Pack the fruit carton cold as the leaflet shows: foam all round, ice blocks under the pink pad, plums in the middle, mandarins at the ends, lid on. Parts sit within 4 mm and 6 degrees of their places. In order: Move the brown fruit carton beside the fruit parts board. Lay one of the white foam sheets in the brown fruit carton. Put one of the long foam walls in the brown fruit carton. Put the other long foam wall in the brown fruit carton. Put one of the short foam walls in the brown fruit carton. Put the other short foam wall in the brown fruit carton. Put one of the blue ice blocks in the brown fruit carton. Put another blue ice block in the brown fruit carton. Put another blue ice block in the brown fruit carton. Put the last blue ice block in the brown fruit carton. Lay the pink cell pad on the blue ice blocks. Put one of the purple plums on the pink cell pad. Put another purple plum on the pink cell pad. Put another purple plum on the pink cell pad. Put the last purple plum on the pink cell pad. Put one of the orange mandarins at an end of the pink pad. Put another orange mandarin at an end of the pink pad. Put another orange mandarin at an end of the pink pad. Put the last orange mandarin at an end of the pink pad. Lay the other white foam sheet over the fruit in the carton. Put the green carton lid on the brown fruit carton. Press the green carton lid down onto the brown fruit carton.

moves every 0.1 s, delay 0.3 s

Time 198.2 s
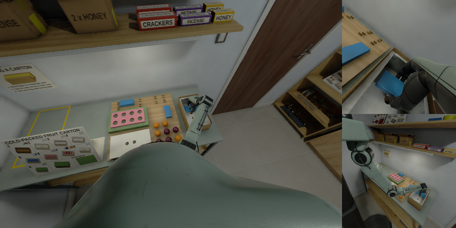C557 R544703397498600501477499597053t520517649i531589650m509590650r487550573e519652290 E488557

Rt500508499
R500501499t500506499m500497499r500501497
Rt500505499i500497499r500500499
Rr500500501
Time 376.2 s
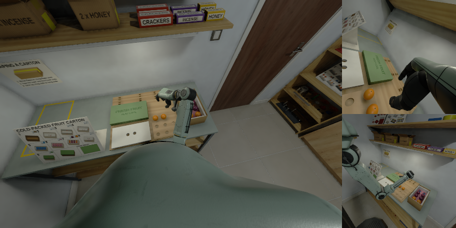C557 R484664380479597514422475557036t520518649i519594650m508552590r487548579e506658284 E488557

R500524500e500521499
R500521500e500521500
R500520500e500521500
R500521500e500521500
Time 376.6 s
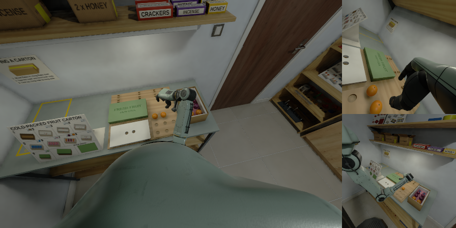C557 R484665380479597514422475557036t520518649i519594650m508552590r487548579e505658283 E488557

R500521500e500521500
R500520500e500521500
R500520499e500521500
R500520500e500520500
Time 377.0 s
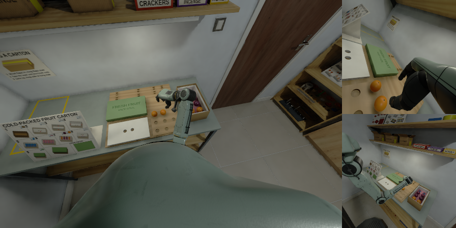C557 R484665380479597514422475557036t520518649i519594650m508552590r487548579e505658283 E488557

R500518500e500519501
R500513500e501518503
R500506500
hold
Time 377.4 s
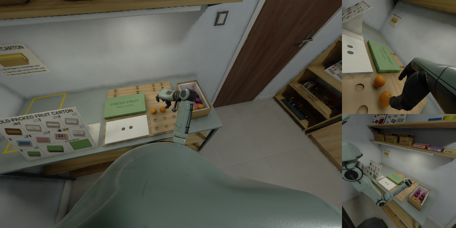C557 R484665380479597514422475557036t520518649i519594650m508552590r487548579e505658283 E488557

hold
hold
hold
R500505500
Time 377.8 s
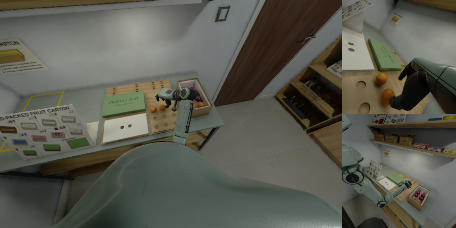C557 R484663380479597514422475557036t520518649i519594650m508552590r487548579e506658284 E488557

R500511500
R500516500
R500519500
R500519501
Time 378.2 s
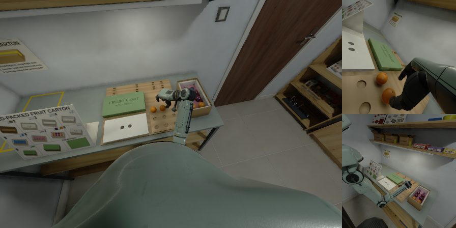C557 R484665380479597514422475557036t520518649i519594650m508552590r487548579e505658283 E488557

R500517500
R500512500
R500509500
R500505500
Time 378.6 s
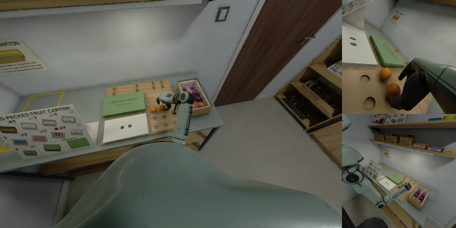C557 R484673380479597514422475557036t520518649i519594650m508552590r487548579e505659280 E488557

hold
hold
Rt500502500i500498500
Rt500505500i500495500
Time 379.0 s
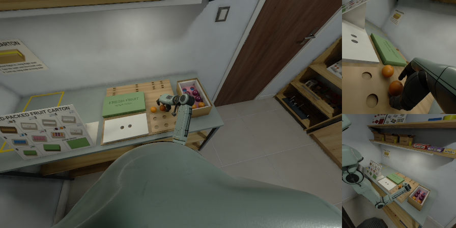C557 R484676380479597514422475557036t520518649i519594650m508552590r487548579e505660279 E488557

Rt500508500i500491500
Rt500510500i501489500
Rt500501500i500498500
Rt500503499i501496499m500500498r500500499
Rt501507498i501492498m500499496r500500496
Rt501509498i501491498
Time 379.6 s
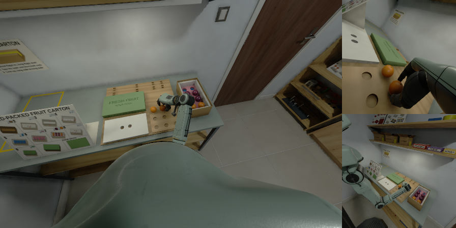C557 R484676380479597514422475557026t520524649i520587650m508552590r487548579e504660279 E488557

Rt501511498i501490498m500500496r500500496
Rm500500496r500500497
Rm500500496r500500497
Rm500500496r500501497
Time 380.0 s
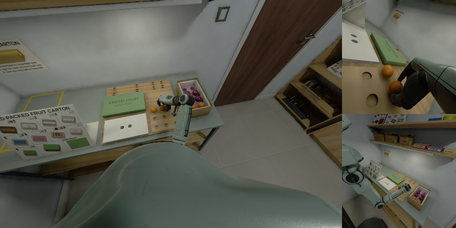C557 R484676380479597514422475557025t520525648i520586650m508551586r487548576e504660279 E488557

R500500500m500500496r500501497
R500499500
R500495500m500500497r500501497
R500490500
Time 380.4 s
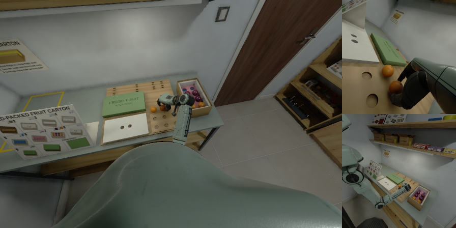C557 R484676380479597514422475557024t520525648i520586650m508552581r487549572e505660279 E488557

R499483500m500501498
R499477500r500502498
R500469500
R501464500m500501499
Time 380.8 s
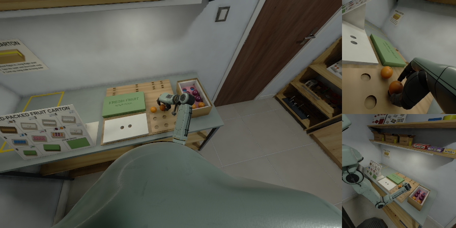C557 R484673380479597514422475557024t520525648i520586650m508552577r487550569e505659280 E488557

R505459504
R510459510500499500500
R520471520
R530484529499499500500
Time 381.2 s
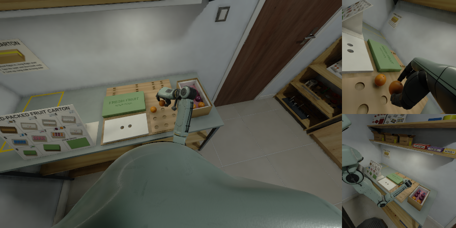C557 R484659380479597514422475557025t520525648i520586650m508553576r487552567e506657285 E488557

R534492533
R534496534500499500500
R534496533501498500500
R535496533
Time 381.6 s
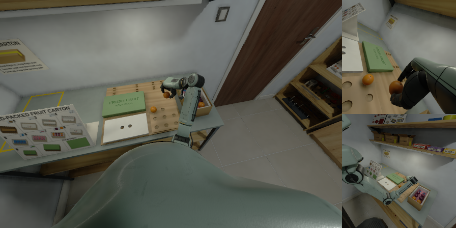C557 R495648390479597514421475556025t520525648i520586650m508554576r487552567e512650298 E488557

R535497533
R533497534501499499500
R530497532
R528497530
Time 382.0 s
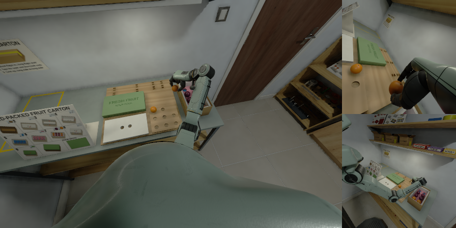C557 R510647405478597513420475554025t520525648i520586650m508554576r487552567e521639310 E488557

R525501526501500499500
R521508523
R517515519501500499500
R511522512
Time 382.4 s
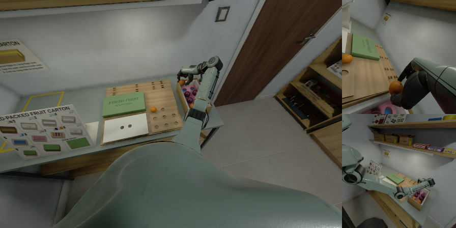C557 R523646418478597513419475553025t520525648i520586650m508554576r487552567e529624321 E488557

R504527504
R500528500
R500525500
R501521501
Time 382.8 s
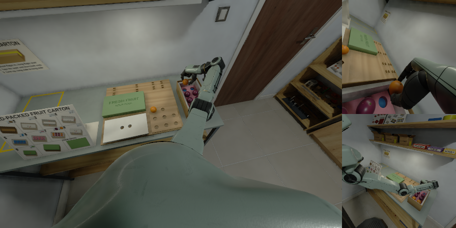C557 R529653425478597512418475552025t520525648i520586650m508554576r487552567e534612327 E488557

R501517500500500500500
R500513500
R499510500
R499506500
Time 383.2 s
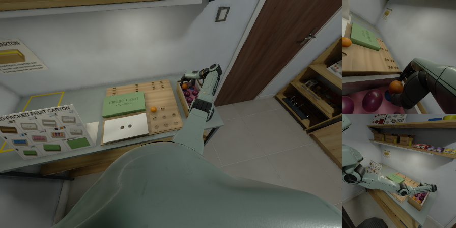C557 R530663425478597513418475552025t520525648i520586650m508554576r487552567e534612327 E488557

hold
hold
hold
R501503500
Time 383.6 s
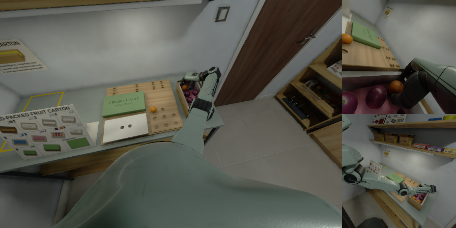C557 R530667425478597513418475552025t520525648i520586650m508554576r487552567e534612327 E488557

R502506500
R501504500
R500501500
hold
hold
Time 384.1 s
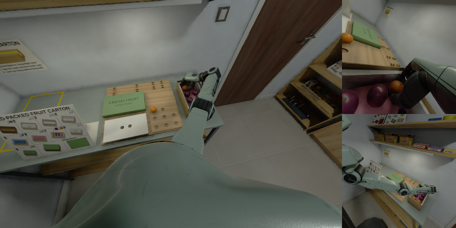C557 R530669425478597513418475552025t520525648i520586650m508554576r487552567e535611328 E488557

Rt501507499i501493499
Rt500502500i500498500
Rt500499500i500501500
hold
Rt500499500i500501500
Rt500499500i500501500
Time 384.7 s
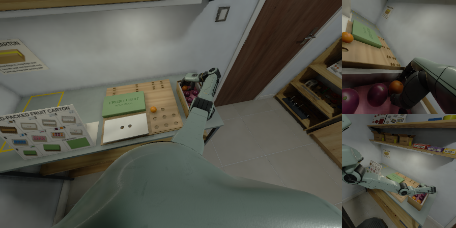C557 R530669425478597513418475552026t520525648i520586650m508554576r487552567e534611327 E488557

Rt500497500i500503500
Rt500495500i500506500m500499504r500498504
Rt500495500m500499508r500497507
R500500500m500498509r500497509
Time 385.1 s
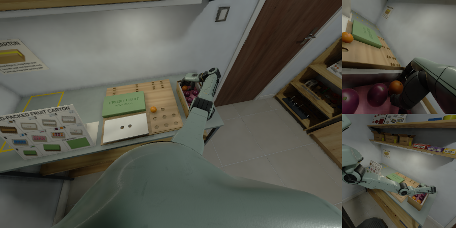C557 R530669425478597513418475552028t520523648i520588650m508554576r487552567e534611327 E488557

Rm500500507r500499507
Ri500501500m499500506r500500505
Rr500500503
Rr500500502
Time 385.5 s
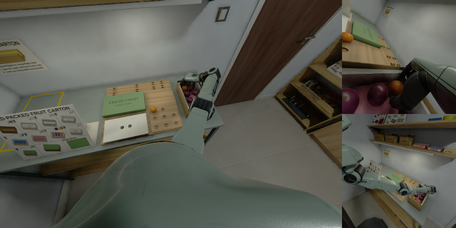C557 R530669425478597513418475552035t520518648i519594650m508552584r487549575e535611328 E488557

hold
hold
R500495500
R501489499
R502483498
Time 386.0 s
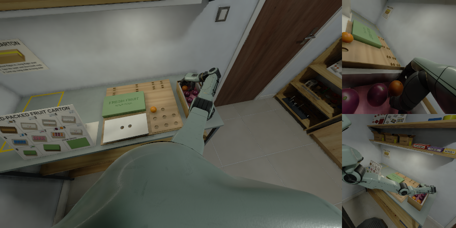C557 R530669425478597513418475552036t520518648i520594650m507552589r487549579e535611328 E488557

R503477497
R503469496
R502466494500501500500
R496475491500504500500
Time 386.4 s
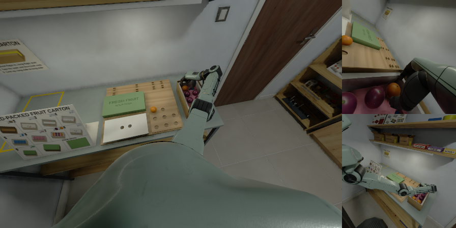C557 R531663425479597513418475552036t520518648i520594650m507552589r487549579e534612327 E488557

R489488489499506500500
R485494488499507501500
R484494488500508501500
R481497486500509500500
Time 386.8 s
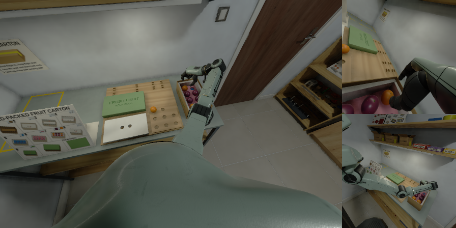C557 R530651422480597514421475555036t520518648i520594650m507552589r487549579e534618324 E488557

R477500484500511500500
R475501482500512501500
R472501480500513501500
R470501479499514500500
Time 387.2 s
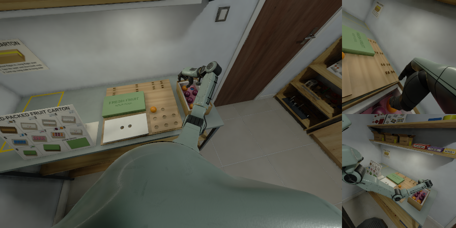C557 R522649416482597517429475566036t520518648i520594650m507552589r487549579e527631316 E488557

R467502478499515500500
R465502476500516500500
R464503475500517500500
R464503475500517501500
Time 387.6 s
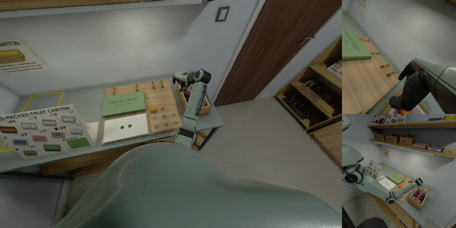C557 R510650407485597520445475579036t520518648i520594650m507552589r487549579e517644304 E488557

R464503475500517501500
R464503474500516500500
R465503474500516500500
R465503474499517500500
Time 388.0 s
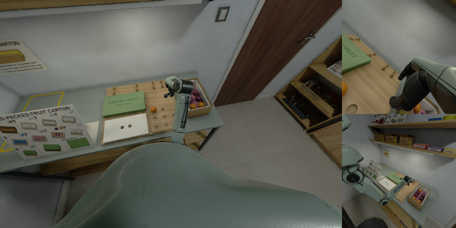C557 R495651396490597524468474591036t520518648i520594650m507552589r487549579e505655290 E488557

R465503475499517500500
R464504477500516500500
R468511480500514500500
R474520484499512499500
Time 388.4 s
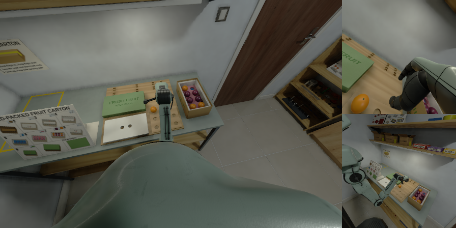C557 R480652385497597525493474596036t520518648i520594650m507552589r487549579e495661277 E488557

R484527490499507499500
R494530496
R500529499
R501525499500500501500
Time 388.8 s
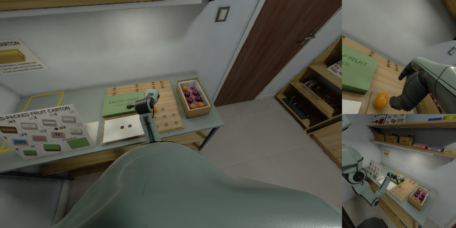C557 R467658376503597526512474596036t520518648i520594650m507552589r487549579e489663268 E488557

R501522499
R500518500
R500515500
R500511501
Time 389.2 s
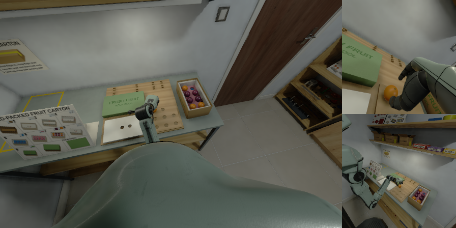C557 R466670376502597525513475596036t520518648i520594650m507552589r487549579e491664261 E488557

R500507500
hold
hold
hold
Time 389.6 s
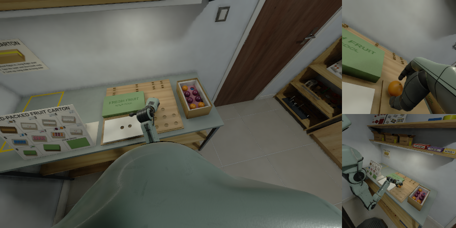C557 R466676376502597525513475596036t520518648i520594650m507552589r487549579e492665258 E488557

R500501500
R500502499
hold
R499500500
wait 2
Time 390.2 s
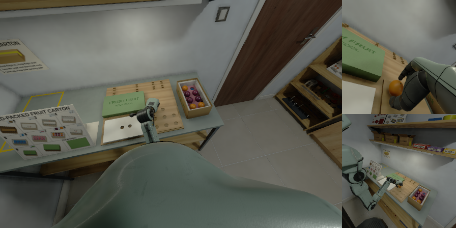C557 R466677376502597525513475596036t520518648i520594650m507552589r487549579e492665257 E488557

Rt500502500i500499500
Rt500505500i500495500
Rt500508500i500492500
Rt499510500i500489500
Rt500499500i500499500
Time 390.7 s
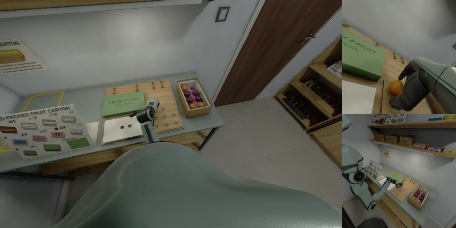C557 R466677376502597525513475596036t520518648i520594650m507552589r487549579e492665257 E488557

Rt500501500i500497500m500500499r500500499
Rt501506499i501493499m501500497r500500496
Rt500509499i501491499m501500496
Rm500500496r500500496
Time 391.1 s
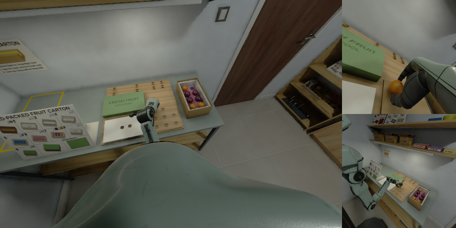C557 R466677376502597525513475596028t519523649i520589650m507552589r487549579e492665257 E488557

Rt500510499i501489498m500500496r500500497
Rm500500496r500500497
Rt501510498i501489498m500500496r500501497
Rm500500496r500501497
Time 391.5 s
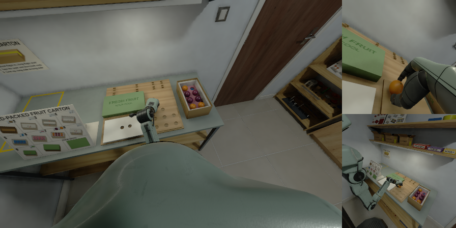C557 R466677376502597525513475596025t519525648i520587650m508552584r487549575e492665257 E488557

hold
R500495500m500501497r500501497
R500489500
R500483500
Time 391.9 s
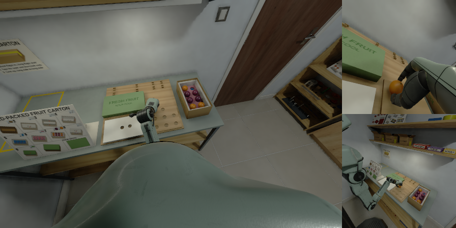C557 R466677376502597525513475596025t520526648i519587650m508552579r487550571e492665257 E488557

R500477501m500501498r499501498
R500470501
R501464501
R505459503
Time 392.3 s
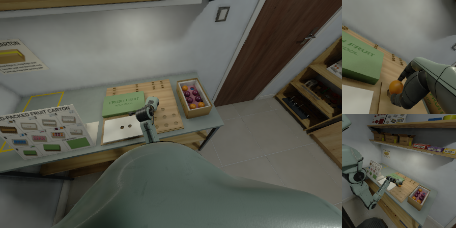C557 R466672376502597525513475596025t520525648i519587650m508553577r487551568e491665259 E488557

R511458506500502500500
R523470515500504500500
R534484524499505500500
R539492527499506500500
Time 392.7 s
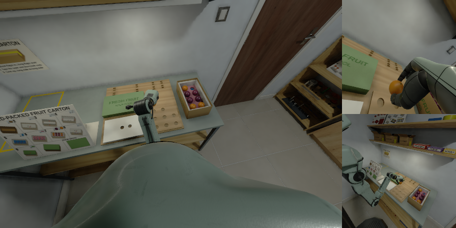C557 R468655377502597526513474596025t520525648i519587650m508554575r486551567e489663267 E488557

R540495527500507499500
R541496526501507499500
R541496527501507500500
R541496527500507500500
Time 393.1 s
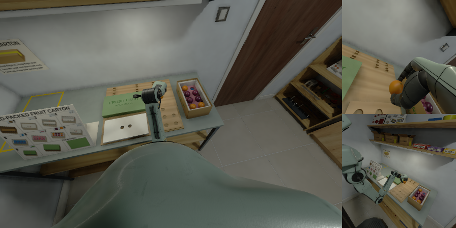C557 R483648386504597524521475595025t520525648i519587650m508554575r486551567e489660279 E488557

R540497527500507499500
R540498528501507499500
R540498528501507499500
R539497527501507500500
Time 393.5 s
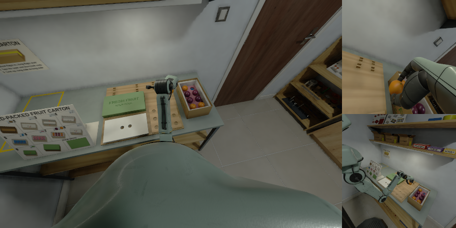C557 R501647398506597523531476592025t520525648i519587650m508554575r486551567e494656289 E488557

R538498527501507500500
R539498527501507499500
R539498527501507499500
R539498527501507499500
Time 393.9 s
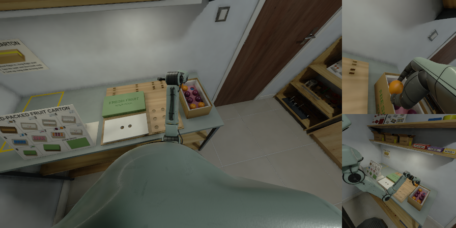C557 R519646410509597523541476588025t520525648i519586650m508554575r486551567e499651299 E488557

R539500527501506499500
R533509523501505500500
R524519518501504500500
R513526510501503499500
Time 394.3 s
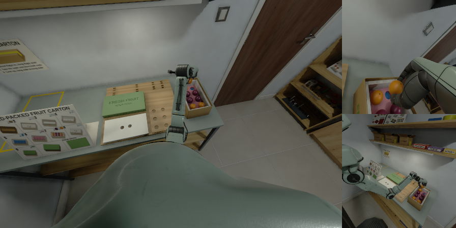C557 R537645422512597521549476584025t520525648i519586650m508554575r486551567e506643308 E488557

R504530504
R499529500
R498525499
R499521500
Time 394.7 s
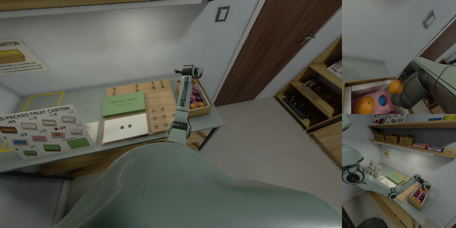C557 R546654429513597521554476581025t520526648i519586650m508554575r486551567e510639312 E488557

R500518500
R500514499
R500510499
R500505499
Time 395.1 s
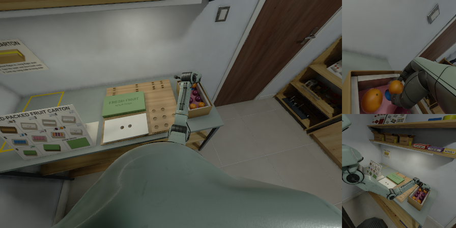C557 R546665429513597521553475581025t520526648i519586650m508554575r486551567e509642309 E488557

hold
hold
hold
R498502499
